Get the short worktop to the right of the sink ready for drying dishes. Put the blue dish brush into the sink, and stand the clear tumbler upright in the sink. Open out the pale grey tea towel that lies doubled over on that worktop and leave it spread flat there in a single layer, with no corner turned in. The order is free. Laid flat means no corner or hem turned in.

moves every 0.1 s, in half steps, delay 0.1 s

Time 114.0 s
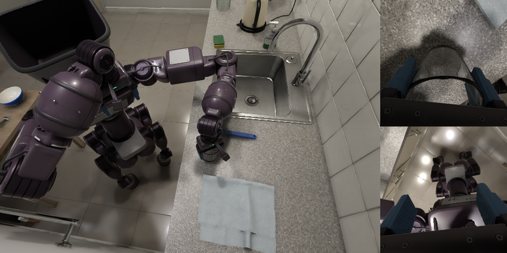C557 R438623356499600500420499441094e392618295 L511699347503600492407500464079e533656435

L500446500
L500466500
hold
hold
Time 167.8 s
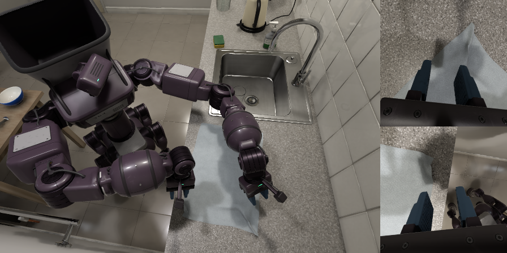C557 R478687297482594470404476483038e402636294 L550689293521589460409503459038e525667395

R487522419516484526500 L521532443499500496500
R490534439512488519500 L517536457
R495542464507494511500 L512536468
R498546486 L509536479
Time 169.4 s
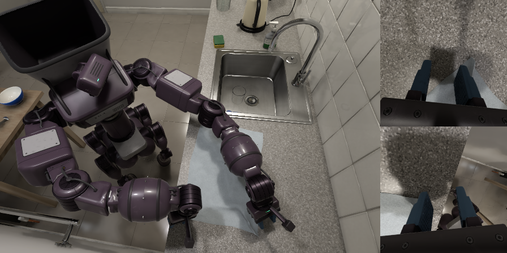C557 R475700279466592480413461468038e406647294 L556701278523589460409505459038e513670377

hold
hold
R502502504 L500502500
R507508507 L500506498
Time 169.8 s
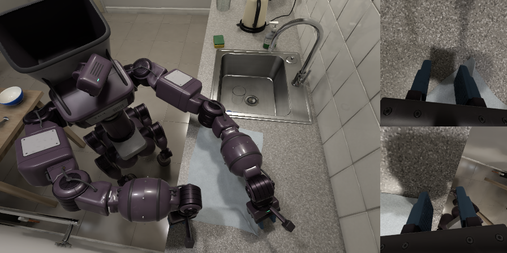C557 R475700279466592480413461468038e406647294 L556702278523589460409505459038e513670377

R509514509 L500512498502498500500
R505518505 L500518498
R500516502 L498516500
R500512500 L500512502
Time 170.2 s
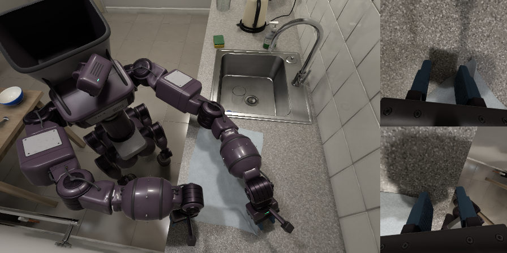C557 R477703280466592480413461468038e407649295 L556704277523589461409505458038e513671376

R500506500
R500504500 L500504500
R498504500 L498504498
R500504500 L500506500
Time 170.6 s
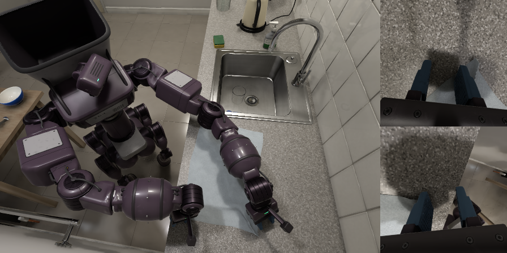C557 R477704280466592480413461468038e407650295 L556706278523589461409505458038e513671376

R500504500 L500504500
R500504500 L500504500
R496504499500498500500 L504504499
R491504493 L510504497
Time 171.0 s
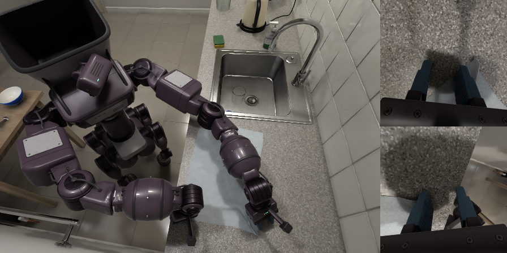C557 R477705280466592480413461468038e407650295 L556707277523589461409505458038e513672376

R487504490 L514504496
R484504488 L515506494
R489504491 L514504496
L508504497
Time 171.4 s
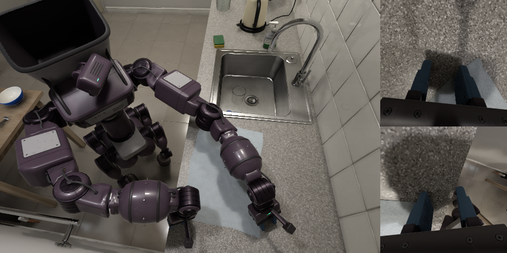C557 R474705278467592480414461468038e405650293 L558707277523589461409505458038e511671374

hold
hold
R500486498 L502484498
R498466500 L500462502
R500438514 L494434517
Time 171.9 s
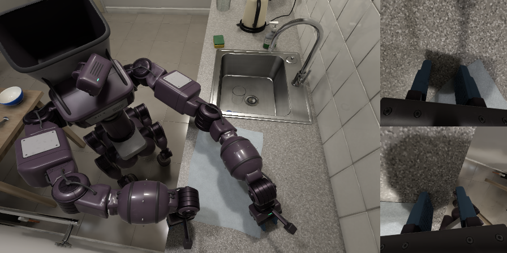C557 R474705278466592480414461468038e404650293 L559707277523589461409505458038e510670372

R497422537 L485418542
R498432561e497448510 L479430567
R498454575e502446514 L472452580
R499464583e504450518 L471462584
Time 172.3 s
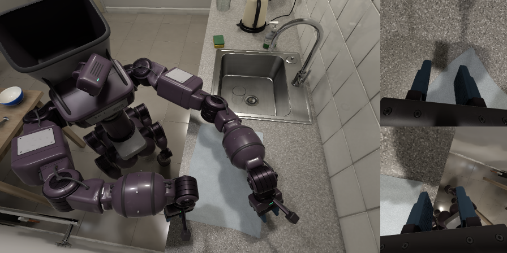C557 R473691285467592479414461468038e403641293 L556691284524589461410506458038e518667383

R496460581e505446522 L473460584500502502500
R494466563e505454520 L477464568
R496480543 L482480547
R500498518 L492498519
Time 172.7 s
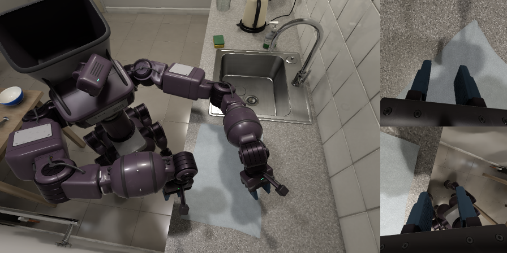C557 R472683300467592479414461468038e403630297 L550683300524589460409506458038e527667401

R502500504 L499502504
R500494502
hold
L500504500
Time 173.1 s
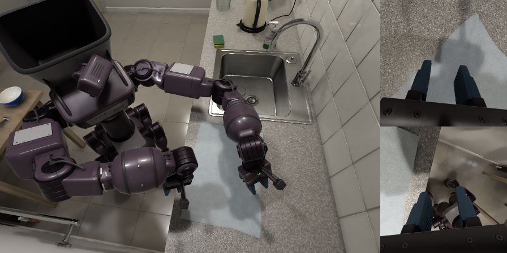C557 R472682303466592479414461468038e404629298 L550682303523589461409505458038e528667404

R502506498
hold
hold
hold
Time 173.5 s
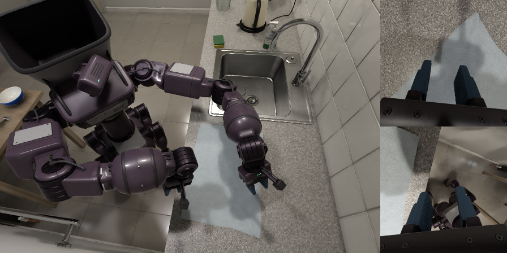C557 R472683303466592480414461468038e404630298 L550683303523589461409505459038e528667404

hold
hold
hold
hold
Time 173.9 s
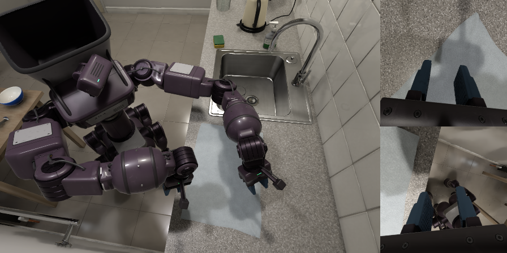C557 R472683303466592480414461468038e404630298 L550683303523589461409505459038e528667404

hold
L500502500
hold
hold
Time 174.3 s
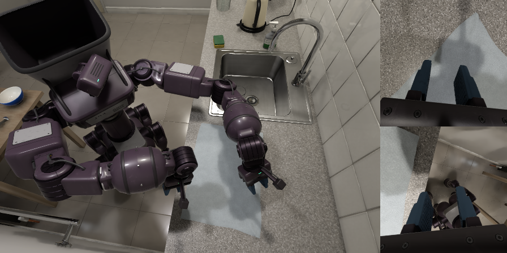C557 R472683303466592480414461468038e404629298 L549682303523589461409505459038e528667404

done
